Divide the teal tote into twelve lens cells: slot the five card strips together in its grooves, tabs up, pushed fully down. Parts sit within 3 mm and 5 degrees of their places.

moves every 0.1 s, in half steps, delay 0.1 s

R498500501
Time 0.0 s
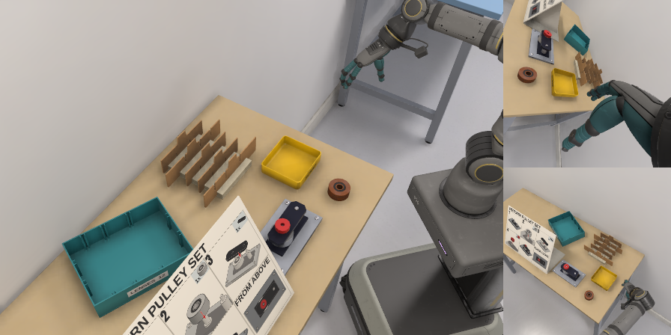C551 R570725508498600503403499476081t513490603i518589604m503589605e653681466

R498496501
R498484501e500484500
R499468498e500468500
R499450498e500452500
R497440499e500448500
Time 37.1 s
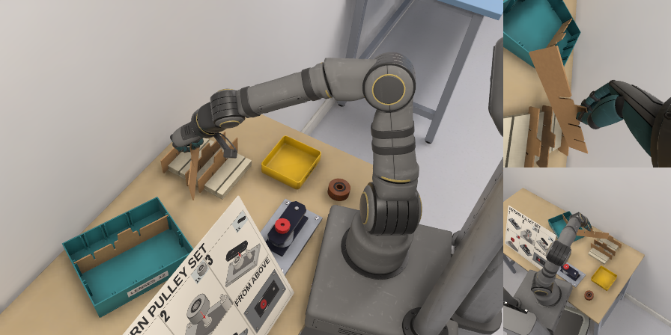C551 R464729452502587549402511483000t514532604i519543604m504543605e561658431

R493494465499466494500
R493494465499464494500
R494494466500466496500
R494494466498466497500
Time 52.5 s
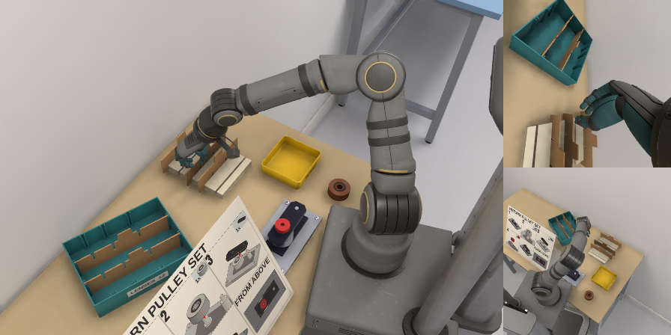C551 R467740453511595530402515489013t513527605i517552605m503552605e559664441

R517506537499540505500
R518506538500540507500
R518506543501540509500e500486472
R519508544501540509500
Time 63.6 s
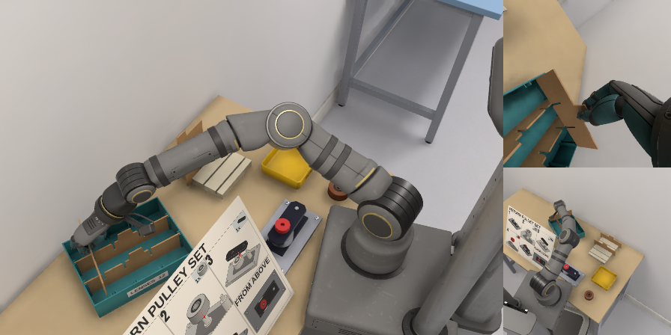C551 R414746396476595519419491442000t513536604i517545605m503544605e516690432

hold
R501498502
hold
hold
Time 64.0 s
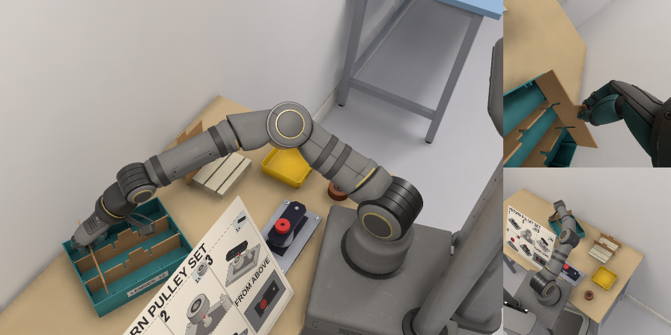C551 R415746396476595519419491442000t513535604i517545605m503544605e517689432

R501498502502498499500
R501500502
R501502502501494497500
R501504502501492497500
R502504503502490496500
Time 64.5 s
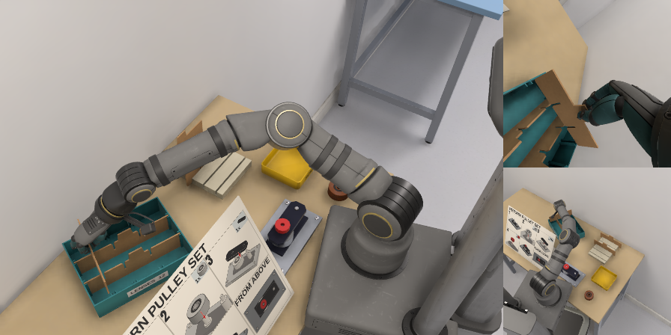C551 R415746396476595520420492441000t513535604i517545605m503544605e516690432

R502504503503490498500
hold
R503502501501494497500
R500500500
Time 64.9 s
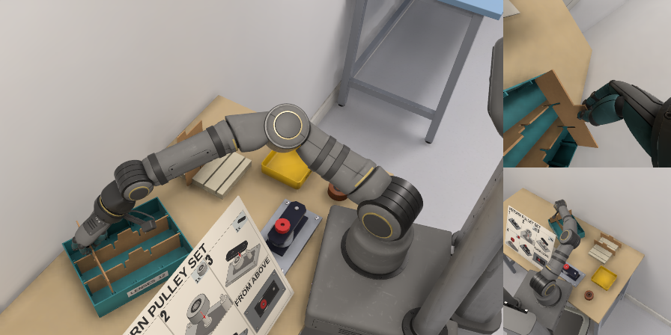C551 R415747396477595520423494436000t513535604i517545605m503544605e516692433

hold
hold
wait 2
R501500502501502502500
R501502502
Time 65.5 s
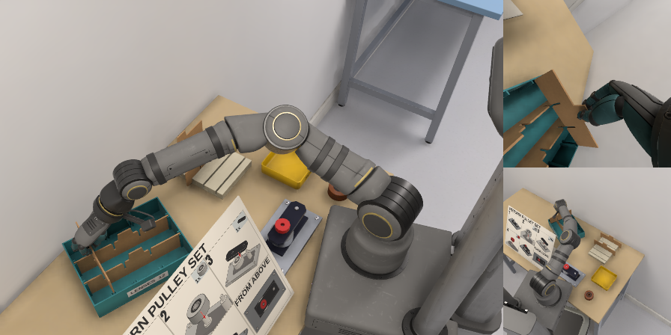C551 R415747396477595520424495435000t513535604i517545605m503544605e515693433

R501508502
R501510502
R501512502
R499512503
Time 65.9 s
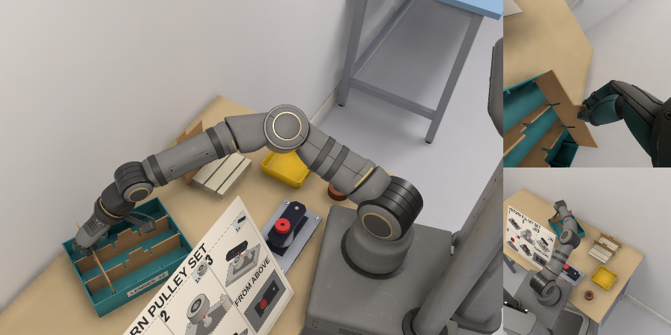C551 R415749396477595520424495436000t513535604i517545605m503544605e515693433

R499514503
R499514503
R501514502
R501512502
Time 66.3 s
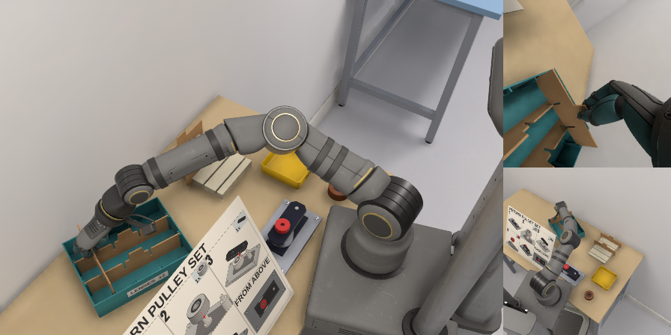C551 R415751396477595520424495436000t513535604i517545605m503544605e515694433

R501512502
R501512502
R501514502
R500514500
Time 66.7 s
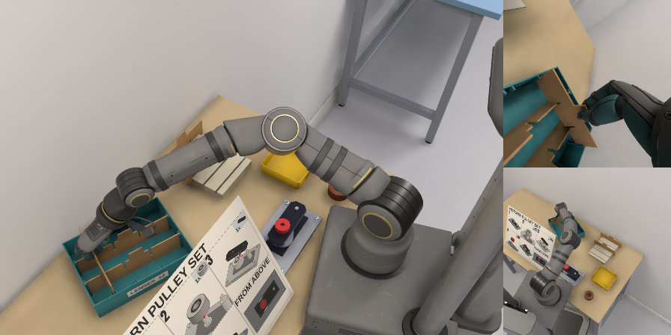C551 R415753397477595520424495436000t513535604i517545605m503544605e515694433

R500514500
R500512500
R501512502
R501512502
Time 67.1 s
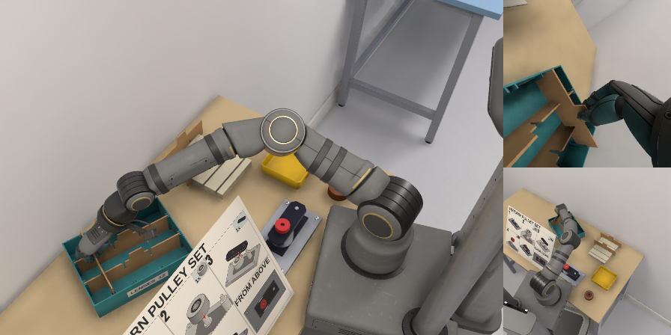C551 R415756396477595520424495436000t513535604i517545605m503544605e514695433

R501512502
R500512500
R500512500
R500512500
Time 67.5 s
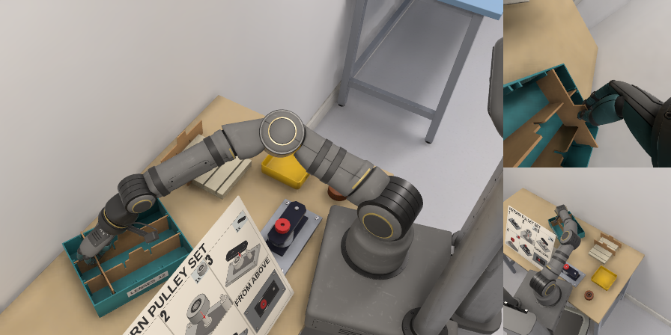C551 R415759396477595520424495436000t513535604i517545605m503544605e514696433

R501512502
R501514502
R501514502
R500512500e498510504
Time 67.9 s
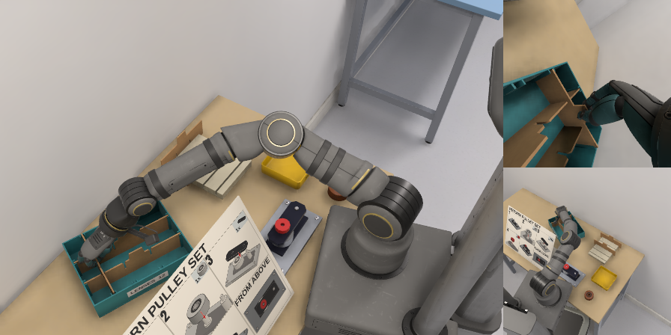C551 R415761396477595520424495436000t513535604i517545605m503544605e514697433

R500508500
hold
R501506502
hold
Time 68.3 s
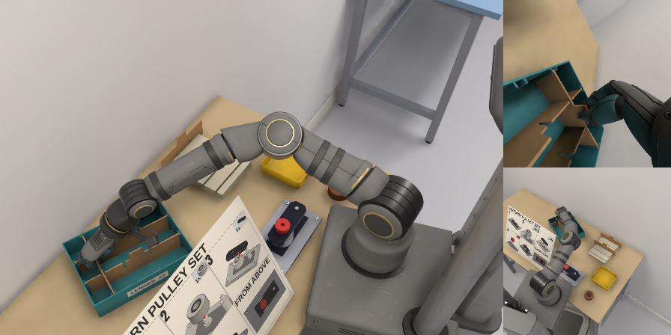C551 R415762396476595520424495436000t512535604i517545605m503544605e513698433

hold
R501504502t500515494i499489496m501495498
R501500502t499500500i500499500m500499500
Rt500499500i500501500m500501500
Rt500499500i501501500m500502500
Rt500499499i500502499m500502499
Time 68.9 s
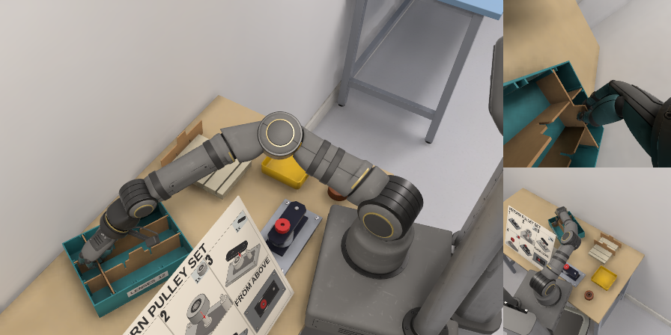C551 R415762396477595520424495436001t512533605i517547605m503546605e513698433

Rt500498499i500502499m500503499
Rt500493500i500507500m500506500
hold
Ri500504501
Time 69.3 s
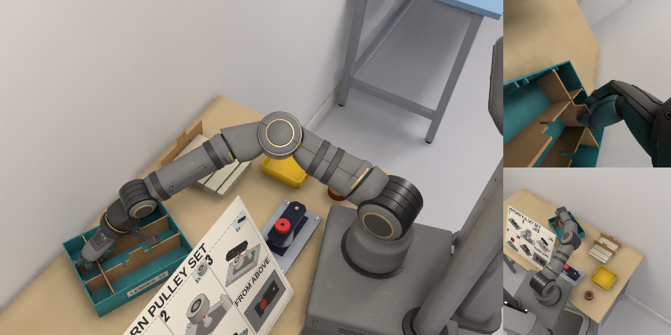C551 R415762396477595520424495436011t512528604i517552605m503551605e513698434

Rt500498500i501500500
R500494500i500499500
R501486502
R501474502
R503464501
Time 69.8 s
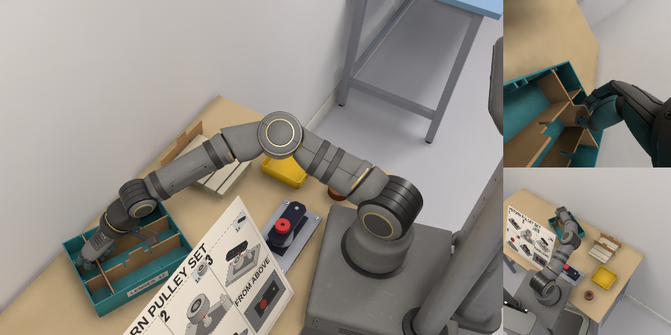C551 R415761396477595520424495436014t512526604i517553605m503552605e514697434

R503454501
R502444503500502500500
R506444515500506500500
R514448529498512501500
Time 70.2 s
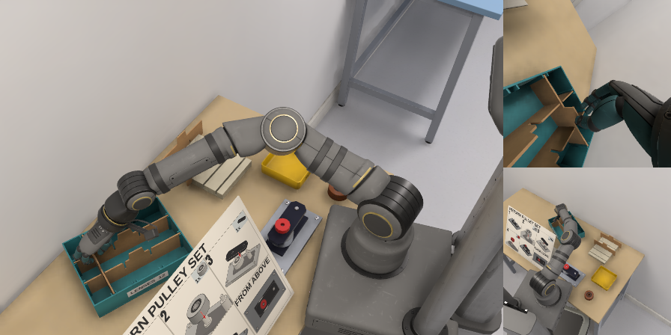C551 R415753397477595520423495436014t512526604i517553605m503552605e515693434

R527464547497520499500
R538480561497526499500e543456526
R546492571496530498500
R548498574496530498500
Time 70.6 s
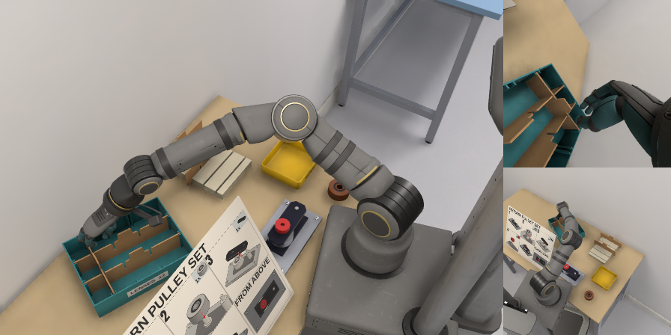C551 R420747405479595522416494446014t512526604i517553605m503552605e523685438

R549498576498532497500
R551498575498532497500
R551496575499532498500
R548496574497532499500
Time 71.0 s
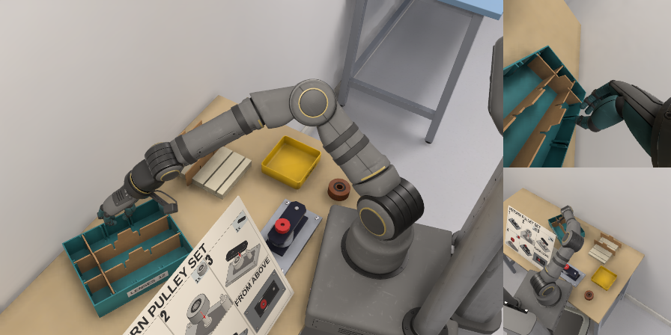C551 R429747418485596524407494464014t512526604i517553605m503552605e531676439

R546496575497532499500
R546498575496532498500
R545498573498532497500e536474498
R547498572498532497500
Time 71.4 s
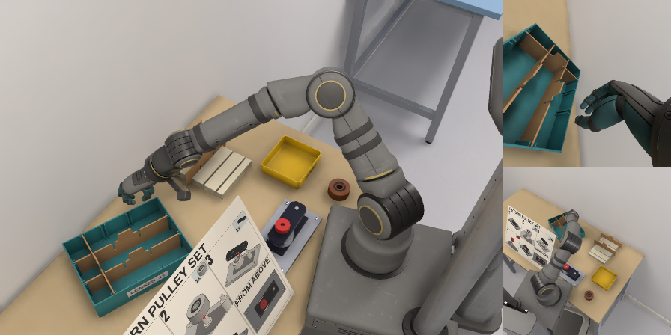C551 R436746430489596524402494480014t512526604i517553605m503552605e537671438

R545498573498532497500
R545496573497532499500
R545498573497532499500
R547498572497532499500
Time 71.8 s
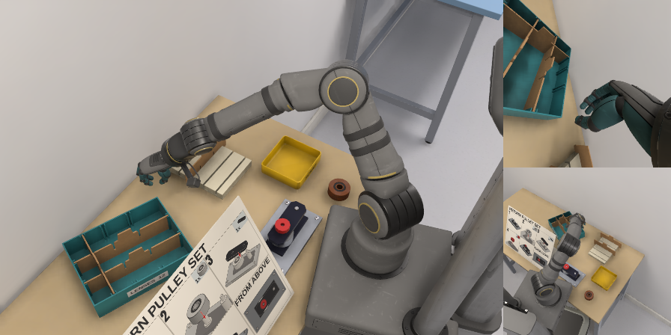C551 R445746443495597524400495500014t512526604i517553605m503552605e543666437

R548498574498532497500
R547496577498532497500
R547496577498532497500
R547496577497532499500
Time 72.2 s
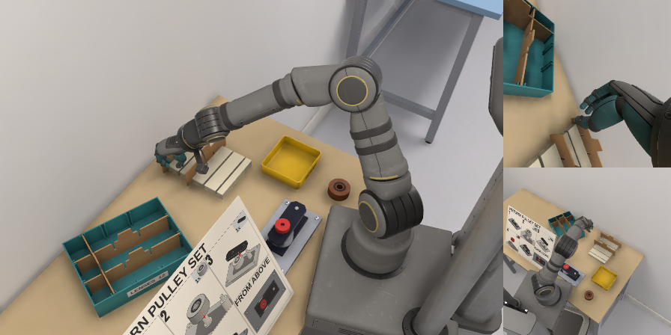C551 R454745457502597523403496522014t512526604i517553605m503552605e548663435

R546498575497532499500e519496505
R544498576497532499500
R543502574498530497500
R540506569498528497500
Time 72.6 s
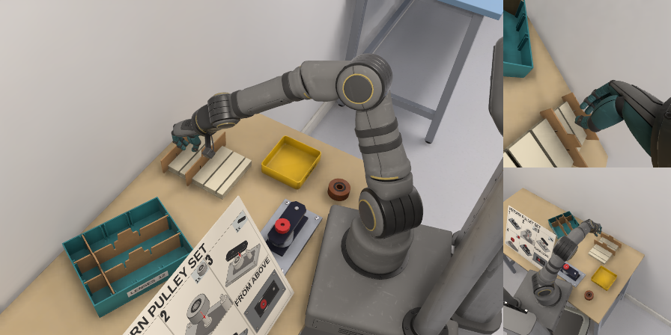C551 R461745469506598520408497539014t512526604i517553605m503552605e551662435

R534522554499524498500
R525538539500518500500
R514554520
R505560509
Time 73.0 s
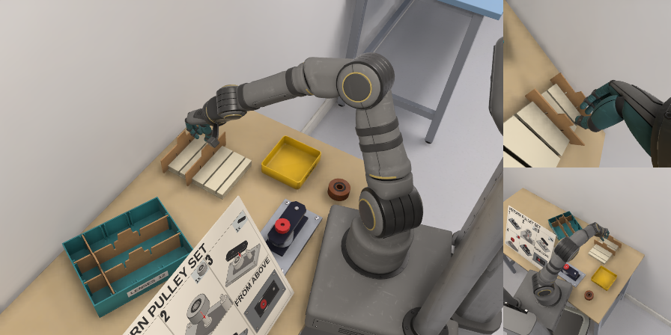C551 R468749480510598518415499553014t512526604i517553605m503552605e550663437

R501556502
R501546502
R500532500
R499520498
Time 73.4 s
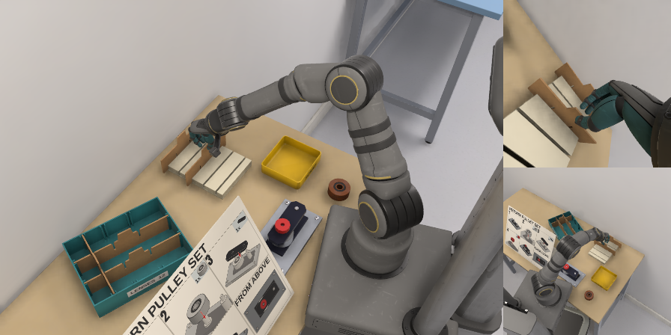C551 R469759481510598518416499554014t512526604i517553605m503552605e545666438

R499510498
hold
hold
hold
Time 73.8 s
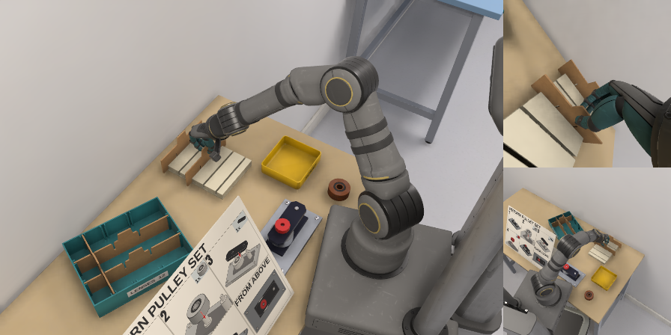C551 R469761480510598518416499554014t512526604i517553605m503552605e544666438

Rt500502500i500497500m501497500
R498500501i500498500m501499500
Rt502513496i500492497m501496498
Rt500503500i500497500m500497500
Rt501508497i500494498m500497499
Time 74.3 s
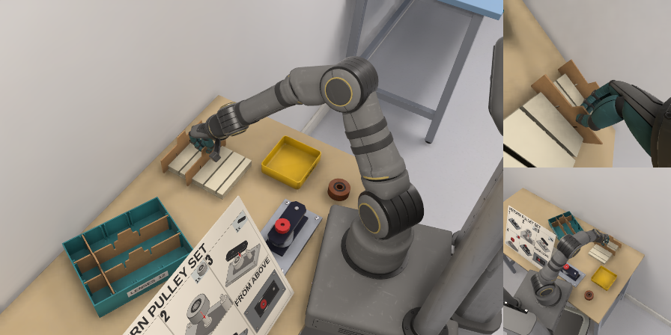C551 R469761480510598518416499554004t513532603i517548604m504550604e544666438

Rt501513494i500490496m500495498
Rt503523489i499484493m500491496
Rt503523488i499484492
Ri498484492
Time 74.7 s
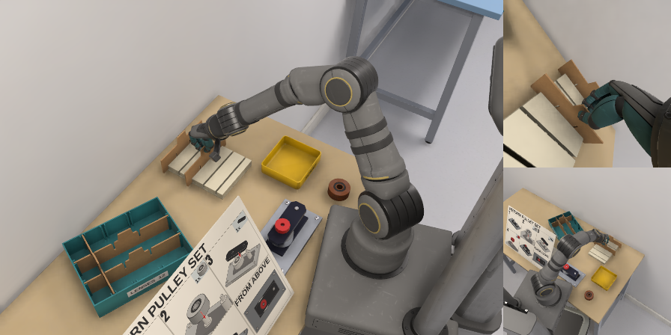C551 R469761480510598518416498554000t514536602i519545604m504546604e544666438

Rt503523487i497483491m500492496
Rt503523488m501491496
Ri499482491m501491496
hold
hold
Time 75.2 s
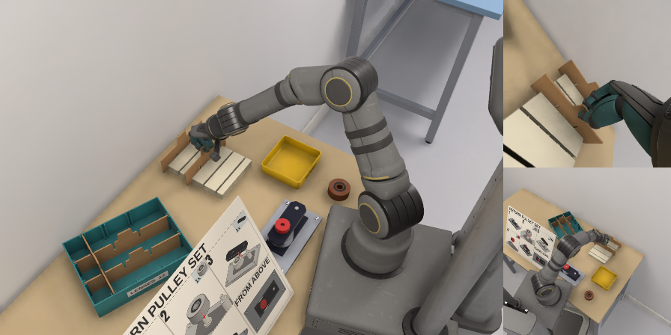C551 R468761480510598518416498554000t513536602i517545604m504546604e544666438

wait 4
R500496500
R500492500
R500486500
R500482500
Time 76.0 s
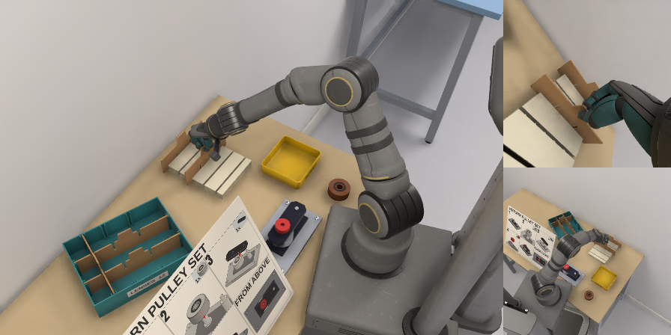C551 R468760480510598518416498554000t513536602i517545604m504546604e545666438

R500480500
R500478500
R502470499
R502460499
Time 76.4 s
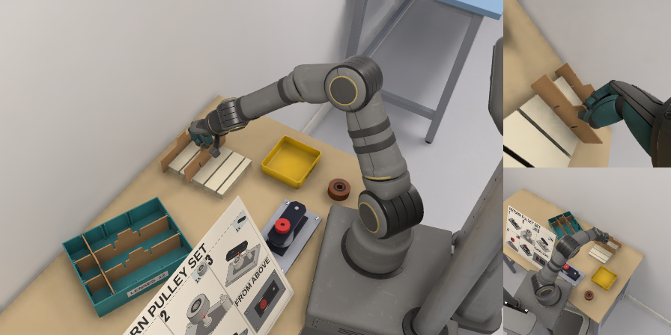C551 R469756480510598518416498554000t513536602i517545604m504546604e547665437

R502444499
R500430500e535486496
R499420503
R498416501
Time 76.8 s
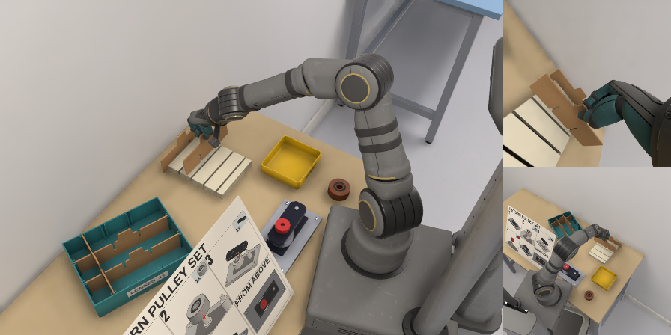C551 R469745480510598519416498554000t513536602i517545604m504546604e552662436

R491428489498494501500
R482446473498488501500
R471470454500478500500
R463486441500472500500
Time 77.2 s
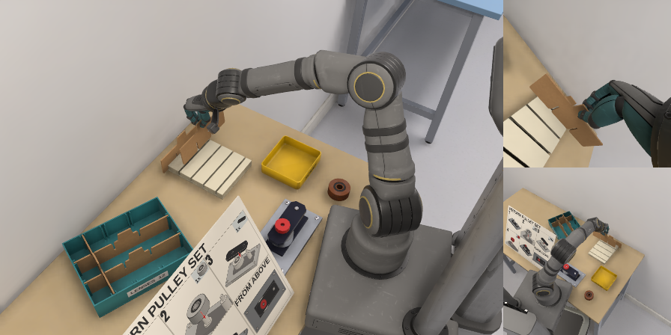C551 R467735477509598518413498550000t513536602i517545604m504546604e555660434

R459498429501468502500
R459502426499466503500
R458502425499466503500
R457500426499466503500
